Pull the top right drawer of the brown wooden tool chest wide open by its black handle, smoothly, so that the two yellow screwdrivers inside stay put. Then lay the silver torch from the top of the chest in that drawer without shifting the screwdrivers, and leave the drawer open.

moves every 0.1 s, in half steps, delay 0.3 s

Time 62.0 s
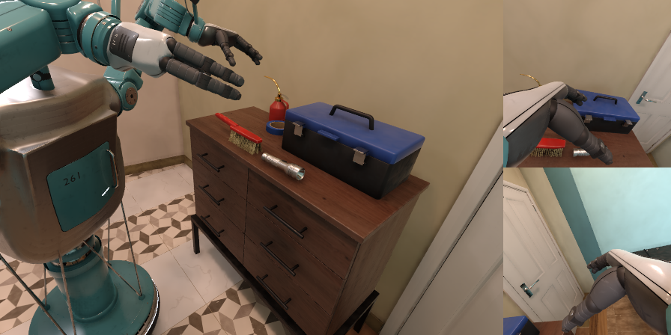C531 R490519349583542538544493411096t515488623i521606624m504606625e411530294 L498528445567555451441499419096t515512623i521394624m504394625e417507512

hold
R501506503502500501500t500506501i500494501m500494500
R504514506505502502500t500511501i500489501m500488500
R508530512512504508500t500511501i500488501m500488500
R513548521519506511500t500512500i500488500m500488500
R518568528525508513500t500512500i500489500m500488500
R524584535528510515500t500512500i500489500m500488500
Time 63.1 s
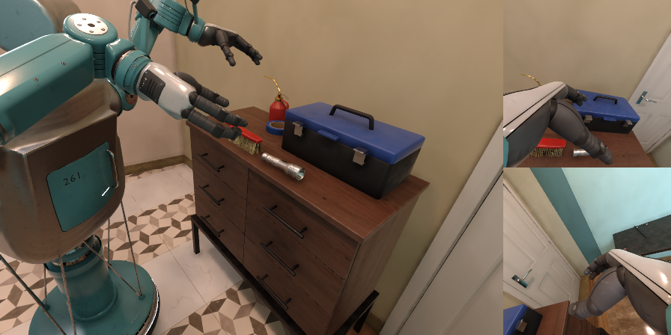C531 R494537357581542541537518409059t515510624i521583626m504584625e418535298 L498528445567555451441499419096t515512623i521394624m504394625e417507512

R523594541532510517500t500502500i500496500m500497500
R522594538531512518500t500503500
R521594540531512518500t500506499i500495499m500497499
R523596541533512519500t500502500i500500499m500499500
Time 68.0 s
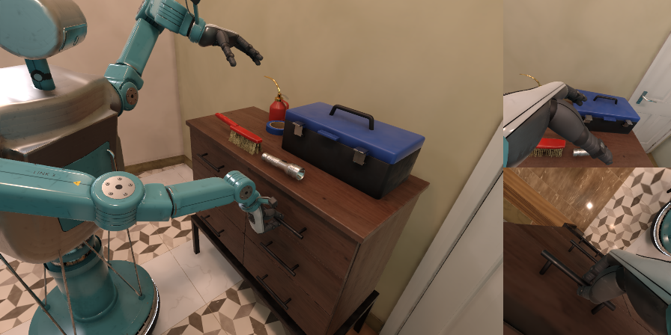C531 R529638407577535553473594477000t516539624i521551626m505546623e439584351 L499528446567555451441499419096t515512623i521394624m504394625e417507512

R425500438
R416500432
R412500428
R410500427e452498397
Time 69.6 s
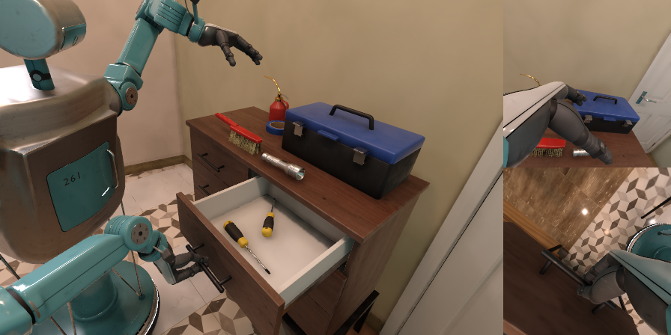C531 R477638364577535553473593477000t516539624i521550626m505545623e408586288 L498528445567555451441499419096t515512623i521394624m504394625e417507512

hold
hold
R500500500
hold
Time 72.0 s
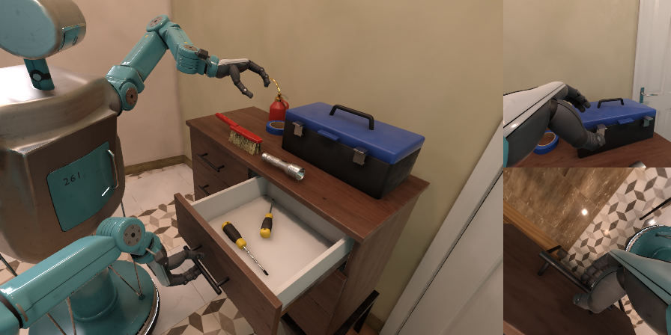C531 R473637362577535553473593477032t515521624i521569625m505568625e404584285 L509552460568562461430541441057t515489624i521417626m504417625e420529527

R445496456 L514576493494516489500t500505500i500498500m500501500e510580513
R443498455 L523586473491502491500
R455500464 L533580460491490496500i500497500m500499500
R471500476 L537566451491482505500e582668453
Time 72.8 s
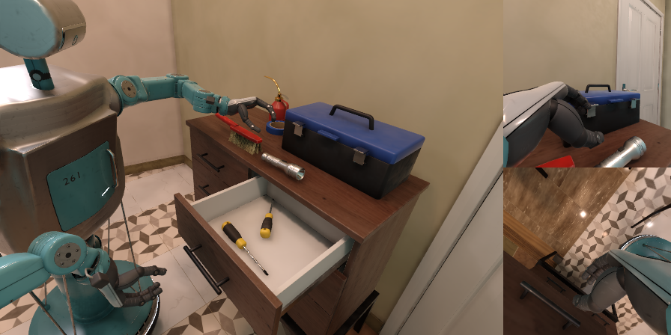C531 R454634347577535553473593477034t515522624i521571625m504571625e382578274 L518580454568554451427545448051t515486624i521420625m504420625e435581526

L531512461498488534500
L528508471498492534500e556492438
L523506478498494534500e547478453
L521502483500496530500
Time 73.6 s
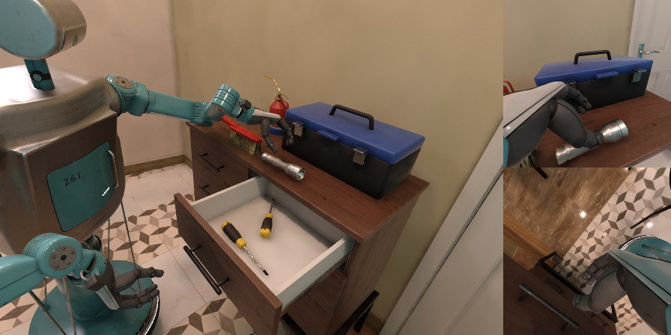C531 R453634347577536553473593477034t515522624i521571625m504571625e381578274 L530588439545579459425510435051t515486624i521420625m504420625e459588498

hold
hold
hold
L500508500t500496500i500504500m500504500
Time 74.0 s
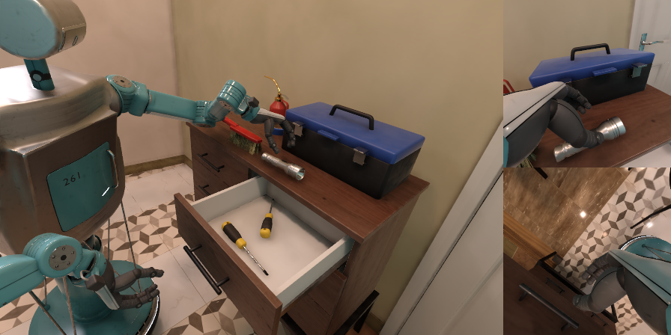C531 R453634347577535553473593477034t515522624i521571625m504571625e381578274 L531588438542581459425505434051t515486624i521420625m504420625e460587496

L502518501499500502500t500493500m500502500
L504534500t500497500i500502500
L504544500501502503500t500496500i500503500m500501500
L504548502501502503500t500489498i500508499m500505499
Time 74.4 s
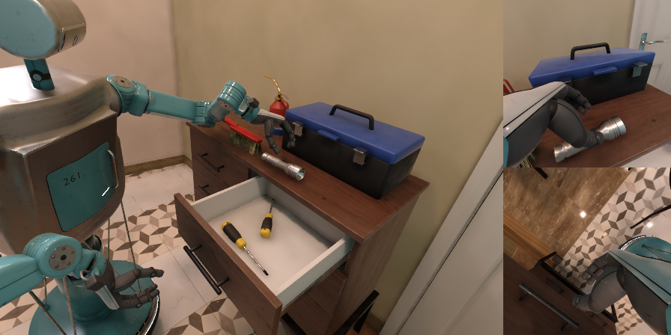C531 R453634347577535553473593477034t515522624i521571625m504571625e381578274 L531590438541581459425505434046t516484624i521423625m504422625e460588497

L504542502t500498500i500502500m500501500
L502536501499500502500t500503500i500499500m500501500
L500532500t500502501i500501501m500501501
L500526500t500497500i500505500m500504500
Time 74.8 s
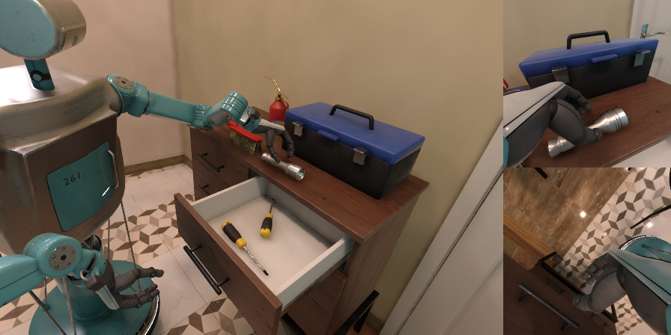C531 R453634347577536553473593477034t515522624i521571625m504571625e381578274 L532599438539582459424504435035t516477624i521428625m504425625e458591497

L500518500t500496500m500505500
L500510500t500495500i500507500m500505500
Lm500505500
Lt499496500i500505500m500505500
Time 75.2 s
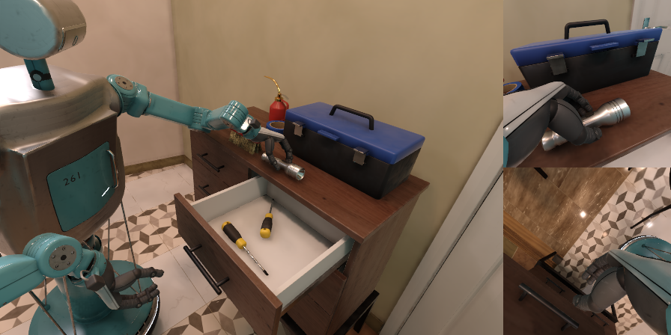C531 R453634347577535553473593477034t515522624i521571625m504571625e381578274 L532605438539582459424503435033t516477624i521430625m504428625e456594498

Lt499501500i500500499m500505500
Lm500505500
Lm500505500
Lm500505500
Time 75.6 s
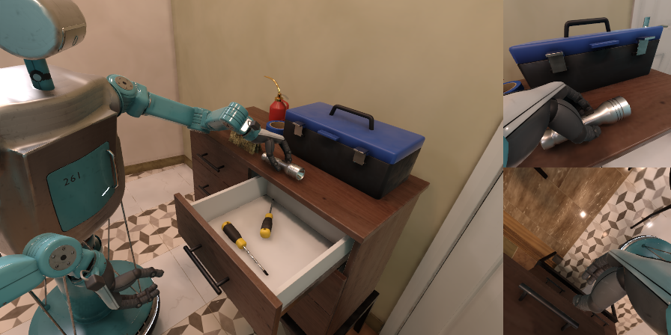C531 R453634347577535553473593477034t515522624i521571625m504571625e381578274 L532606438539582459424503435026t515475625i521433626m504434625e456595498

Li500499500m500502500
Lt501491498i500504499m500502499
Lt501485496i500508498m500503498
Lt501488498i500506499
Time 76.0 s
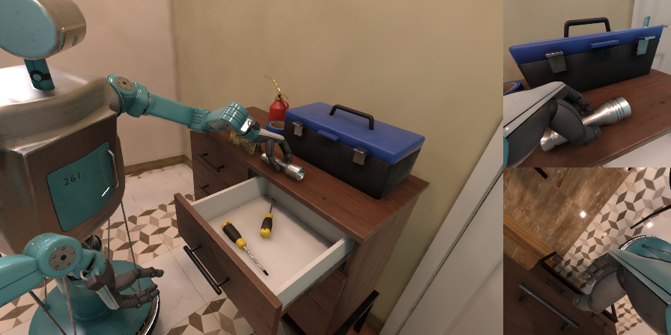C531 R453634347577535553473593477034t515522624i521571625m504571625e381578274 L532606438539582459424503435026t515477624i521433625m504438626e456595498

Lt501488498i499507499m500504498
L500498500t501485497i499509498m500506498
L501490498t501485496e504490502
L498478495t501483495i500512497m500508497
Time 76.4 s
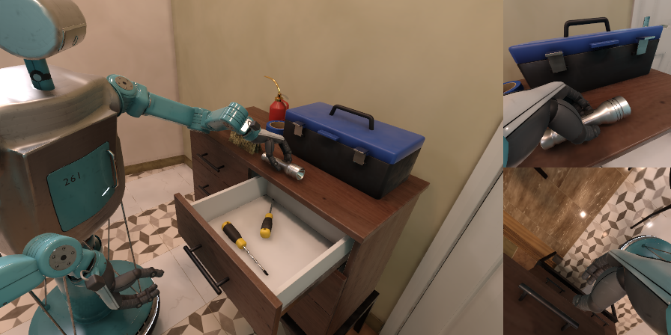C531 R453634347577535553473593477034t515522624i521571625m504571625e381578274 L532606438539582459424503435023t515473624i521434625m504437625e456595498

L495468476501504498500
L492466450503508499500t502481495i500513496m501508497
L485478425504514502500t502479494i499514496m501509497
L481496406505518502500t503477493i499515495
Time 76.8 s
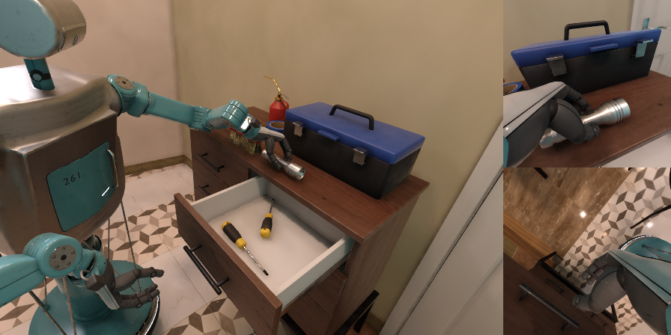C531 R453634347577535553473593477034t515522624i521571625m504571625e381578274 L532602436539582459423504436022t515473624i521434625m504438625e457593497

L482510398504520500500m500509496e523504438
L484518399503522499500e517504442
L487528402503524499500e511508446
L492538405502526501500e505512450
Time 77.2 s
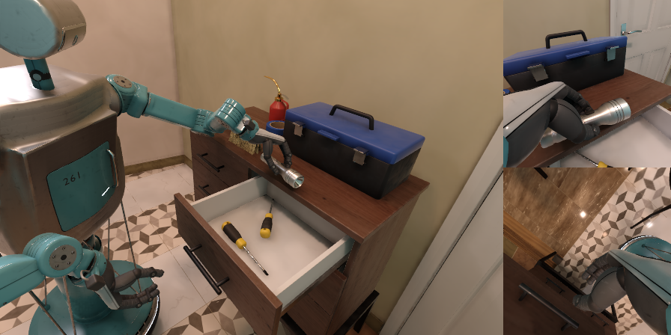C531 R453634347577536553473593477034t515522624i521571625m504571625e382578274 L528601417533584457416505446021t515473624i521435625m504438625e463593484

L502552411500528500500e500518456
L510564419497528501500e495520463
L518574431496528500500e492522470
L523578443494528499500e492520474
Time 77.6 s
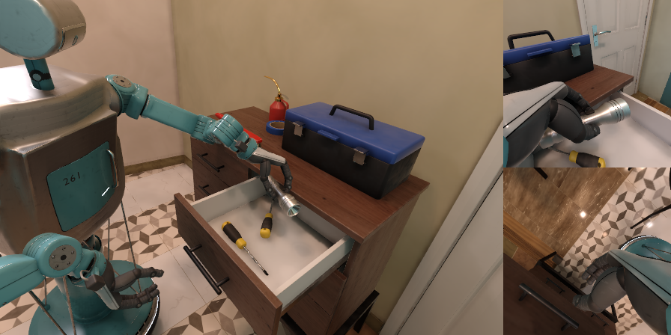C531 R453634347577536553473593477034t515522624i521571625m504571625e381578274 L526609396524585453407506463021t515473624i521435625m504438625e464595473

L526574457493528501500
L525562469493526501500
L519542482495518502500
L512524492496510500500
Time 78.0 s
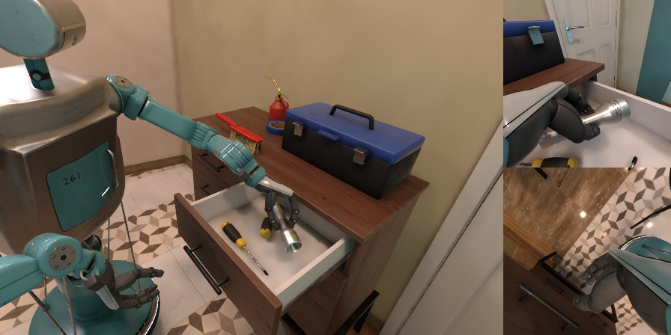C531 R453634347577536553473593477034t515522624i521571625m504571625e381578274 L530623384514584448402504480021t515473624i521435625m504439625e463598468

L505510498
hold
hold
hold
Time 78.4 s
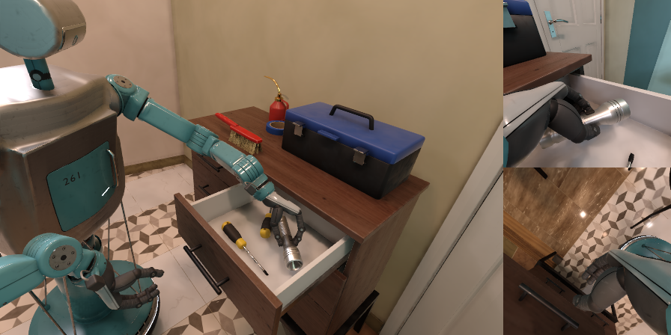C531 R453634347577536553473593477034t515522624i521571625m504571625e381578274 L533632380507582444400503492021t515473624i521435625m504439625e463600465

L502510501
L502524501501500503500
L500536500
L498540499
L497534501
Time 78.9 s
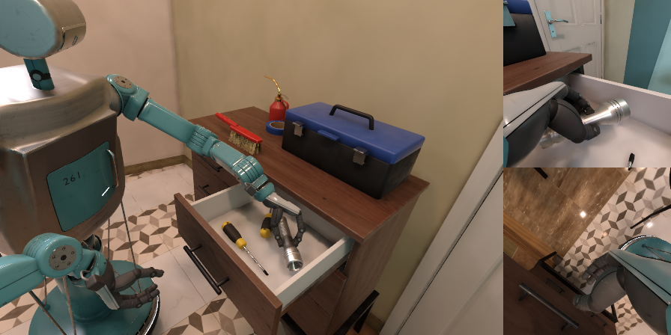C531 R453634347577535553473593477034t515522624i521571625m504571625e381578274 L533633380507582443400503492021t515473624i521435625m504439625e462601464

L500524500t501477493m501508497
L500518500
L500512500t501482495i500511496m501506498
L500506500t501494499i500504499m500502499
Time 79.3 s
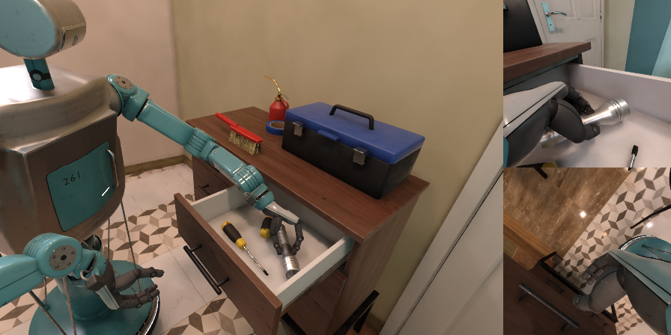C531 R453634347577536553473593477034t515522624i521571625m504571625e381578274 L533641380506582444400502492021t515473624i521435625m504439625e460604463

L500504500t501501500i500499500m499500499
Lt501501500i500498500m499499499
Lt501501500i500498500m500498500
Lt501501500i500497500m500497500
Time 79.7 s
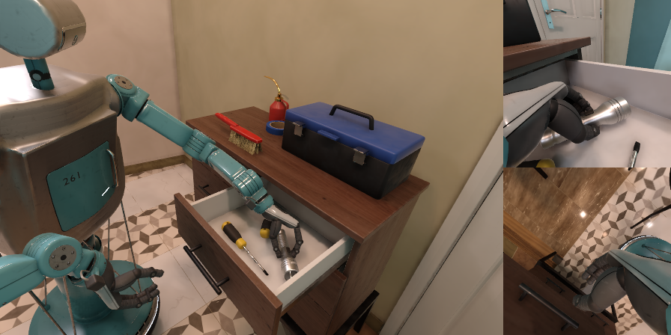C531 R453634347577535553473593477034t515522624i521571625m504571625e381578274 L533643380506582443400502492023t514474625i521435625m504438626e460604463

Lt501505499i500494500m500492500
Lt501509499i500492500m500485500
Lt500506500m500485501
Lt500502500m500487501
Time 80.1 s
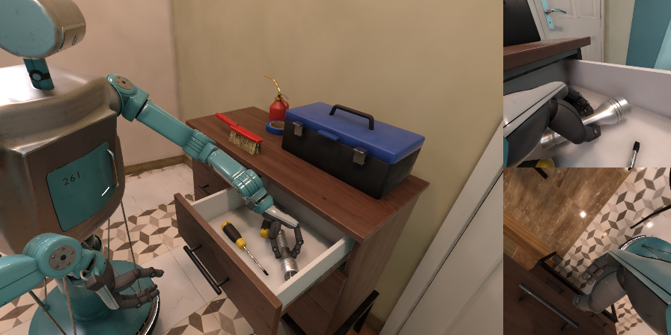C531 R453634347577535553473593477034t515522624i521571625m504571625e381578274 L533643380506582444400502492028t515477624i521431625m504436624e460604463

Lm500491501
Lt500499500m500494501
Lm500497501
Lm500499501
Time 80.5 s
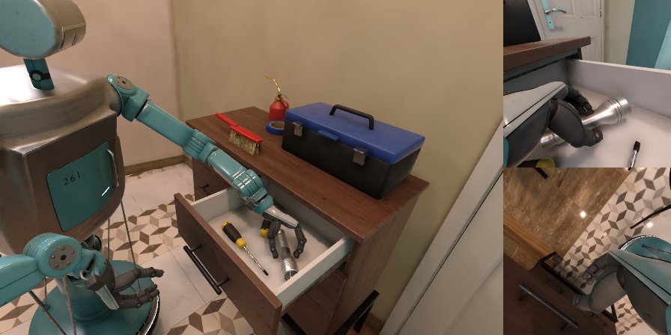C531 R453634347577535553473593477034t515522624i521571625m504571625e381578274 L533643380506582444400502492044t515482624i521425625m504421625e460604463

Lm500501501
L500500500
L500494500m500502501
L500484500m500503500
L500472500m500504500
L500460500e512482508
L501446498e516474509
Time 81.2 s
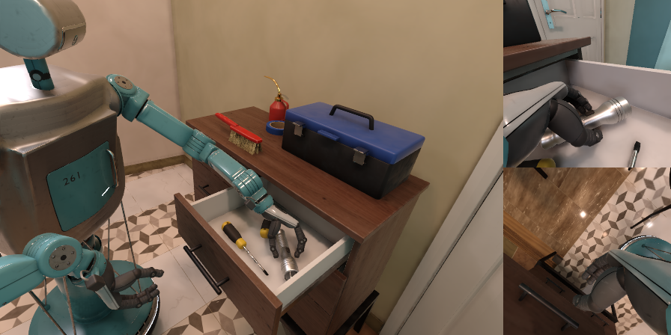C531 R453634347577536553473593477034t515522624i521571625m504571625e381578274 L533643380506583444400502492044t515482624i521425625m504421626e460604463

L501432498
L500418500
L500410500
L500416500
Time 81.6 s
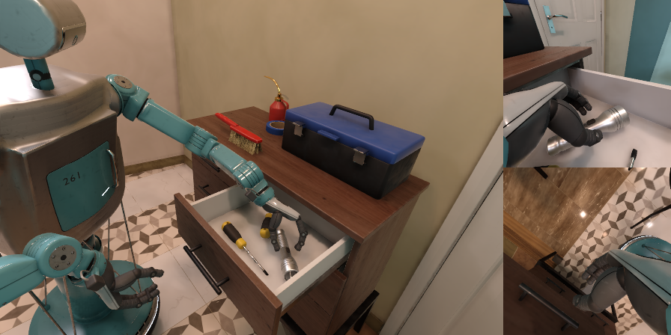C531 R453634347577535553473593477034t515522624i521571625m504571625e381578274 L533635380507582444400502492042t515482624i521425625m504424626e462601464

L500432500
L500454500
L500472500
L499488497
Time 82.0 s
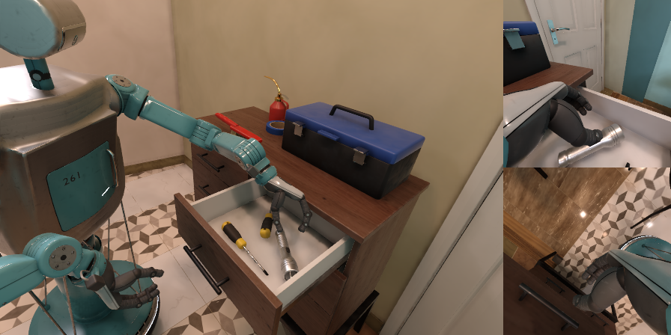C531 R453634347577535553473593477034t515522624i521571625m504571625e381578274 L533615380506582444400502492042t515482624i521425625m504424626e466593465

hold
L500500500
hold
hold
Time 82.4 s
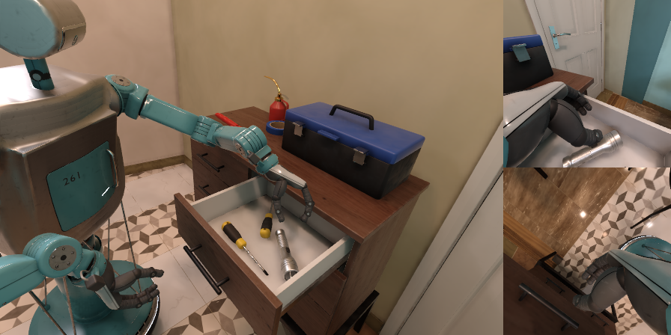C531 R453634347577535553473593477034t515522624i521571625m504571625e381578274 L533609380506582444400502492042t515482624i521425625m504424626e467591465

hold
hold
hold
hold
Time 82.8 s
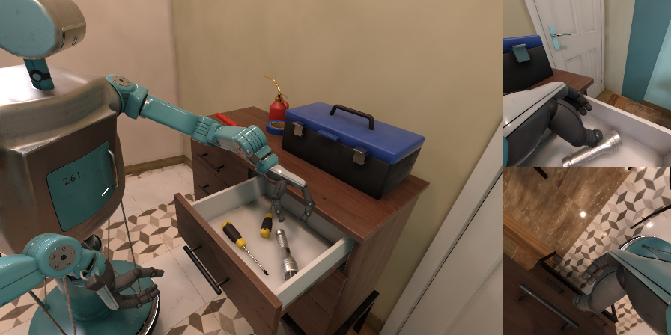C531 R453634347577535553473593477034t515522624i521571625m504571625e381578274 L533609380506582444400502492042t515482624i521425625m504424626e467591465

hold
hold
hold
hold
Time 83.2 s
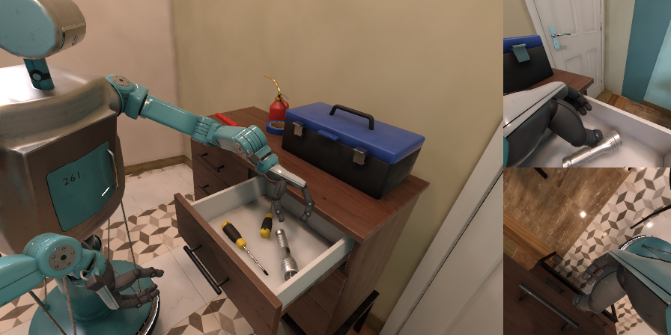C531 R453634347577535553473593477034t515522624i521571625m504571625e381578274 L533609380506582444400502492042t515482624i521425625m504424626e467591465

done
